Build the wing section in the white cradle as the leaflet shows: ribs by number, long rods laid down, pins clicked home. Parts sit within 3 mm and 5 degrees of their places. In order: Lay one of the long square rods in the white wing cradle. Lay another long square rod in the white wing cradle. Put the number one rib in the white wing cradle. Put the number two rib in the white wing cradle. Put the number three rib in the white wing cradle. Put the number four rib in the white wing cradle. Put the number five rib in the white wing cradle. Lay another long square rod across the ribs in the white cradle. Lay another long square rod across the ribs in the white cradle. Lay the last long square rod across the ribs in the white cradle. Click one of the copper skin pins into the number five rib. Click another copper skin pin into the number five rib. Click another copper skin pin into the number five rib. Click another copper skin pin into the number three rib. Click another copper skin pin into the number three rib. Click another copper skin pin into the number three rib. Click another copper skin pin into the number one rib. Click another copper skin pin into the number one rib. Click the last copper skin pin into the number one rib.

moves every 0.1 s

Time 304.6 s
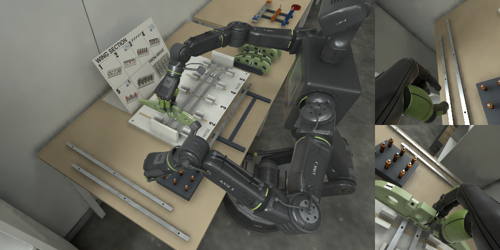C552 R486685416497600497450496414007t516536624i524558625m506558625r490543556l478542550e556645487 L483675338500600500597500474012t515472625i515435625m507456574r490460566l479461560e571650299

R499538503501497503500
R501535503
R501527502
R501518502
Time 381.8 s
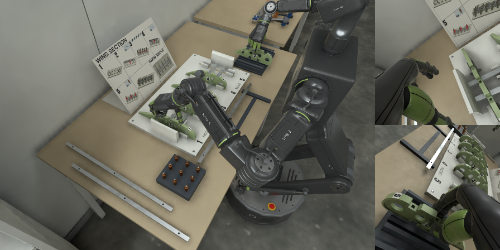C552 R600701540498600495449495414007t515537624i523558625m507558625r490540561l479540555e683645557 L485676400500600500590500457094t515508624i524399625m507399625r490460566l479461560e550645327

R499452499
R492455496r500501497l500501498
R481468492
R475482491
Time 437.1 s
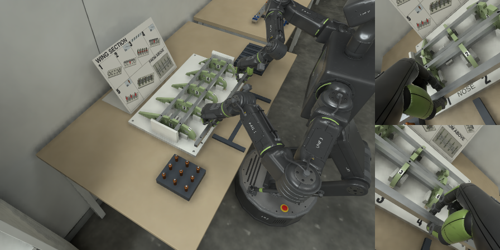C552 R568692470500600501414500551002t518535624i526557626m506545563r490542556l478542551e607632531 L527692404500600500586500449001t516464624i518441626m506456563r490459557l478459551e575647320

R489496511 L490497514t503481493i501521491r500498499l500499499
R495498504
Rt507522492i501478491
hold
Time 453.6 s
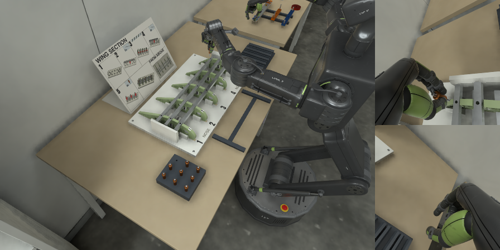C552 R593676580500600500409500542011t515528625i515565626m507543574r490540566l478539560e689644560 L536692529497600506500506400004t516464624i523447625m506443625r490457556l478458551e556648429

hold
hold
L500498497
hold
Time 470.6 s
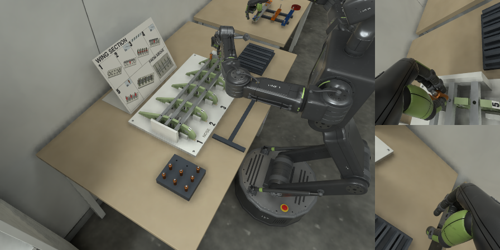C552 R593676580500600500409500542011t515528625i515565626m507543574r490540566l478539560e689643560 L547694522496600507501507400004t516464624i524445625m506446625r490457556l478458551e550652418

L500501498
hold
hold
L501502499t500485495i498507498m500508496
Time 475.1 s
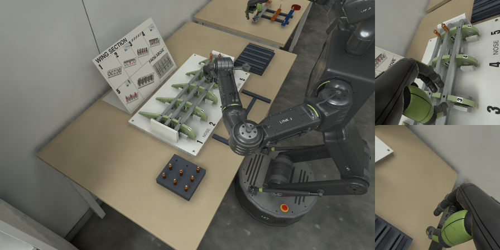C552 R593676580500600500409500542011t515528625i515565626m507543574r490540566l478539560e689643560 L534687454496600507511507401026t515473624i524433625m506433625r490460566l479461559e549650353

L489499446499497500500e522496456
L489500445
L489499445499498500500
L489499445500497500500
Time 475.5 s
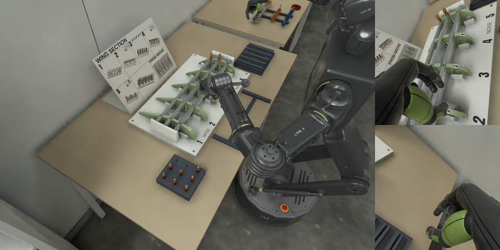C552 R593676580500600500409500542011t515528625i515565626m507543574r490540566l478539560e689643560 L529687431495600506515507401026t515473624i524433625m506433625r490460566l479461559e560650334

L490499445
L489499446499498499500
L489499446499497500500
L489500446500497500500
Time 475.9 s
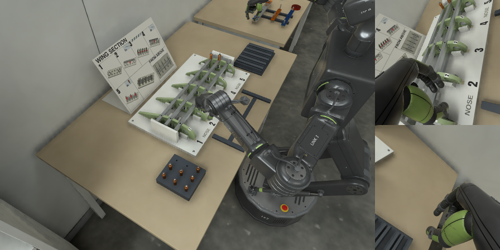C552 R593676580500600500409500542011t515528625i515565626m507543574r490540566l478539560e689643560 L524687408495600506518506402026t515473624i524433625m506433625r490460566l479461559e573648321

L490500445500498500500
L490499446499498500500
L489499447499497500500
L489499446499497499500
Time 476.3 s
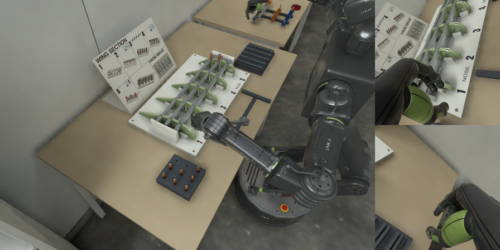C552 R593676580500600500409500542011t515528625i515565626m507543574r490540566l478539560e689643560 L520687385495600506522506403026t515473624i524433625m506433625r490460566l479461559e585646314

L490503448500498499500
L490510451500498500500
L492520461499498500500
L495529476
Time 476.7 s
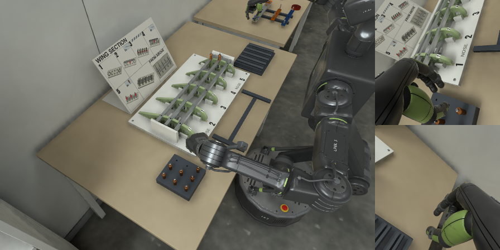C552 R593675579500600500409500542011t515528625i515565626m507543574r490540566l478539560e689643560 L516692365496600506525506403026t515473624i524433625m506433625r490460566l479461559e591644311

L498530491
L500525498
L501515500
L501506500
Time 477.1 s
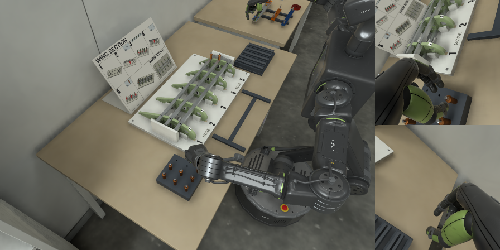C552 R593675580500600500409500542011t515528625i515565626m507543574r490540566l478539560e689643560 L515702362496600505525506403026t515473624i524433625m506433625r490460566l479461559e590645311

hold
hold
L500508501t500501500i500499500m500499500
L499517501
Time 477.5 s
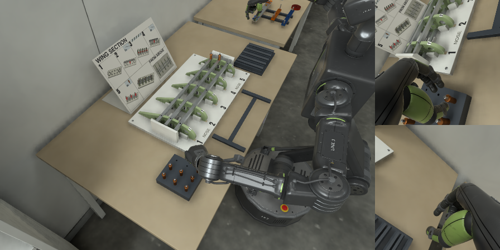C552 R593675580500600500409500542011t515528625i515565626m507543574r490540566l478539560e689643560 L515704362496600505525506403026t515473624i524433625m506433625r490460566l479461559e590645311

L499519500
L500517499
L501512499
L501508500
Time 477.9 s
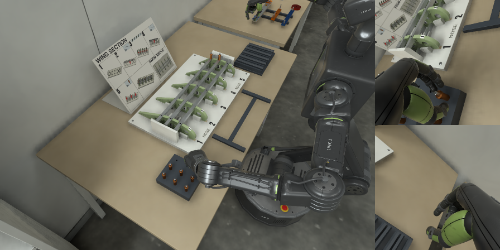C552 R593675579500600500409500542011t515528625i515565626m507543574r490540566l478539560e689643560 L515711362496600505525506403027t515474624i524432625m506432625r490460566l479461559e588646312

L501504500
hold
hold
L500499500
Lt500497500i500504500m500504500
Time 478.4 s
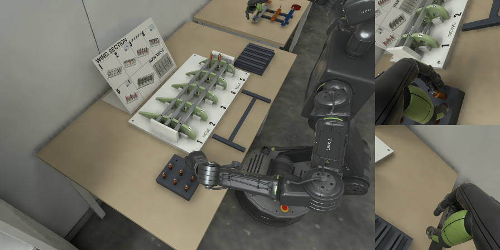C552 R593675580500600500409500542011t515528625i515565626m507543574r490540566l478539560e689643560 L515713362496600505525506403027t515474624i524432625m506432625r490460566l479461559e588646312

hold
Li500504500m500504500
Lt500498500i500504500m500504500
Lt500498500i500504500m500504500
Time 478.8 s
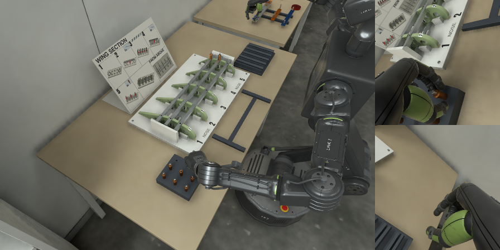C552 R593675580500600500409500542011t515528625i515565626m507543574r490540566l478539560e689643560 L515713362496600505525506403018t515471624i524438625m506438625r490460566l479461559e588646312

Lt500498500i500504500m500504500
Lt500497500i500504500m500505500
Li500504500m500504500
Lt500497500i500504500
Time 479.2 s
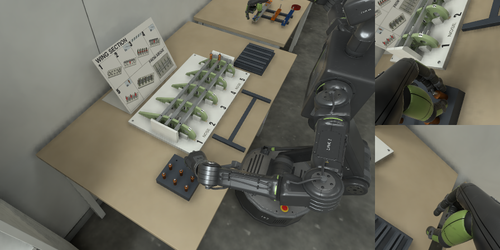C552 R593675580500600500409500542011t515528625i515565626m507543574r490540566l478539560e689643560 L515713362496600505525506403010t515468624i524442625m506443625r490460566l479461559e588646312

Lt500497501
hold
Lt499496500
Li499502499m500502499
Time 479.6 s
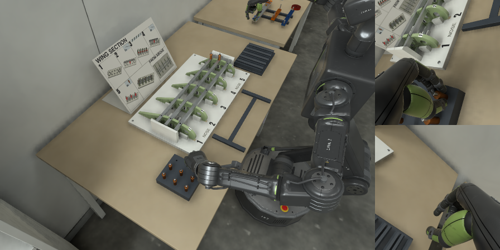C552 R593675580500600500409500542011t515528625i515565626m507543574r490540566l478539560e689643560 L515713362496600505525506403007t515466625i524444625m506444625r490460566l479461559e588646312

Lt501492497i499505498m500504498r500500498l500499498
Lt502489496i499507498m500506498r500500497l501500497
Lt502489496i499506498m500505498r500500497l501499497
Lt501489496i498507498m500506498r500500497l501499497
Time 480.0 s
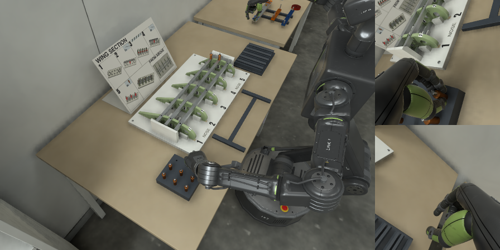C552 R593675580500600500409500542011t515528625i515565626m507543574r490540566l478539560e689643560 L515713362496600505525506403004t515464624i524445625m506445625r490460563l479460556e588646312

Lt501488496r500500497
L501498500r500500497l500500498
L501492500r500500497l500500498
L501483500i499508497l500500498
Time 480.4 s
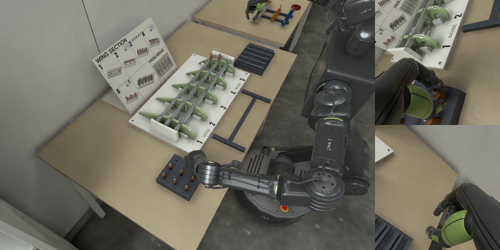C552 R593675580500600500409500542011t515528625i515565626m507543574r490540566l478539560e689643560 L515711362496600505525506403004t515464624i524445625m506445625r490460559l479460553e588646312

L501473500t501487496m500506497r500499497l500499498
L501464500l500499498
L501455501
L502451504m499506497r499499499l500499499
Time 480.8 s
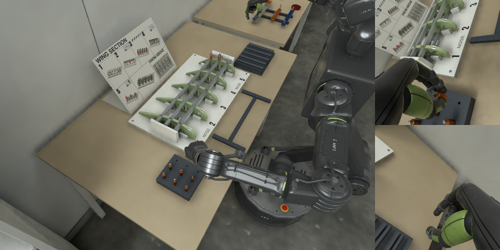C552 R593675579500600500409500542011t515528625i515565626m507543574r490540566l478539560e689643560 L515694363495600505525506403004t515464624i525446625m507445625r490459557l478459551e591644311

L504461514
L507474523500501500500
L507487525t502487496r500498499
L505495520500501500500
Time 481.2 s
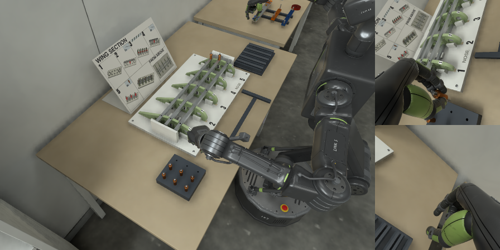C552 R593675580500600500409500542011t515528625i515565626m507543574r490540566l478539560e689643560 L517685370495600505524506403004t515464624i525446625m506445625r490458556l478458551e590644311

L503498512
L502499504501501500500
hold
hold
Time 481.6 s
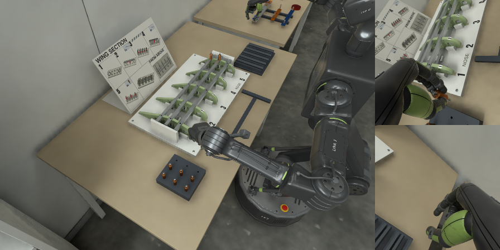C552 R593675580500600500409500542011t515528625i515565626m507543574r490540566l478539560e689643560 L518685373495600505523506403004t516464624i525446625m506445625r490457556l478458551e589644312

Lt501489496i498506497
hold
hold
L500500499t502488496i498507498
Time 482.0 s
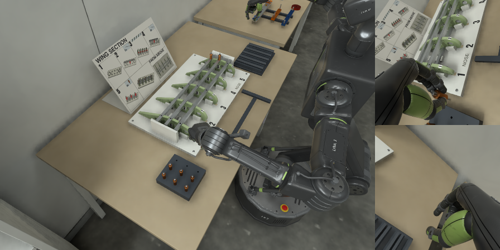C552 R593675580500600500409500542011t515528625i515565626m507543574r490540566l478539560e689643560 L518685373495600505523506403004t516464624i524446625m506446625r490457556l478458551e589644312

hold
hold
hold
L504499512
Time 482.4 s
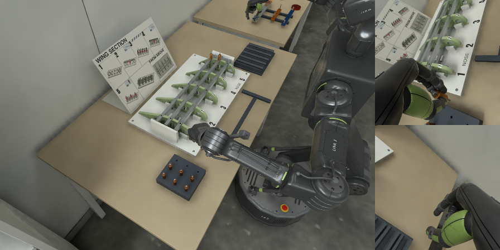C552 R593675580500600500409500542011t515528625i515565626m507543574r490540566l478539560e689643560 L518685373495600505523506403004t516464624i524446625m506446625r490457556l478458551e589644312

L508499525500501500500
L512499538500502500500
L514499547500502500500
L515499552500502500500
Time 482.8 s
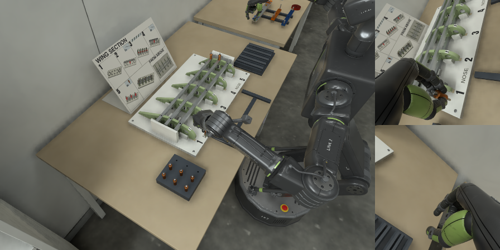C552 R593675580500600500409500542011t515528625i515565626m507543574r490540566l478539560e689643560 L523685391496600505521506402004t516464624i524446625m506446625r490457556l478458551e584646314

L515499553500503500500
L517499554500503500500
L517499554501503500500
L516499554
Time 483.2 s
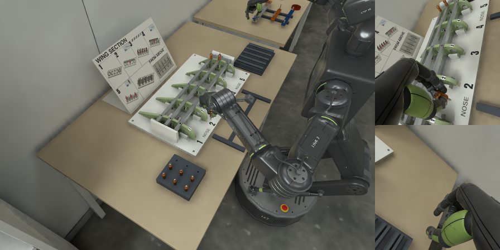C552 R593676580500600500409500542011t515528625i515565626m507543574r490540566l478539560e689643560 L530685414496600505517506402003t516464624i525445625m506446625r490457556l478458551e572650322

L516499554501502500500e468507531
L517499553500503500500e468503534
L516499553500503501500
L517499553501503500500
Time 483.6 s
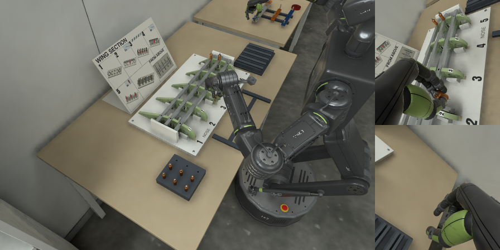C552 R593676580500600500409500542011t515528625i515565626m507543574r490540566l478539560e689644560 L536685438496600505513505401003t516464624i525445625m506446625r490457556l478458551e558653336

L517498553501503500500t500488496i497508497
L516499552
L516499552501502500500
L517499552501503500500
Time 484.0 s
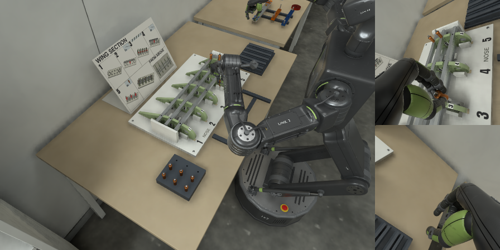C552 R593676580500600500409500542011t515528625i515565626m507543574r490540566l478539560e689644560 L543685461497600505509506401003t516464624i524445626m506446625r490457556l478458551e547654357

L516499552501503501500
L517499553500502501500e490497554
L516499552500502500500e494494552
L516498552501503500500e498496552
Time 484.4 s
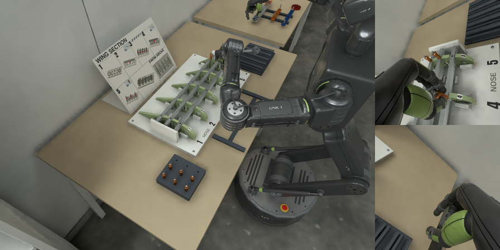C552 R593676580500600500409500542011t515528625i515565626m507543574r490540566l478539560e689643560 L549685484497600505506505400003t516464624i524445626m506446625r490457556l478458551e543653380

L516499551501503500500
L516499551501502501500
L515498550501502501500
L514500544501502500500t499488496m500504498
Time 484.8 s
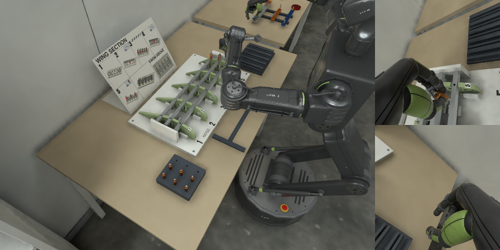C552 R593676580500600500409500542011t515528625i515565626m507543574r490540566l478539560e689644560 L556685507497600505502505400003t516464624i524445626m506446625r490457556l478458551e545653403

L511503536501502500500
L506509521
L503513508
L500509500
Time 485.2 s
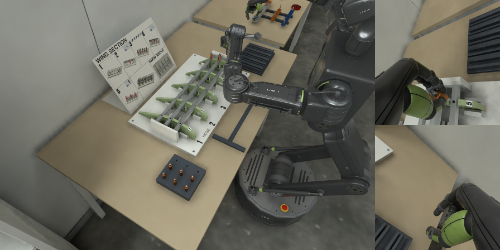C552 R593676580500600500409500542011t515528625i515565626m507543574r490540566l478539560e689644560 L558689515497600505501505400003t516464624i524445625m506446625r490457556l478458551e548654413

hold
hold
L501499499
L501500499
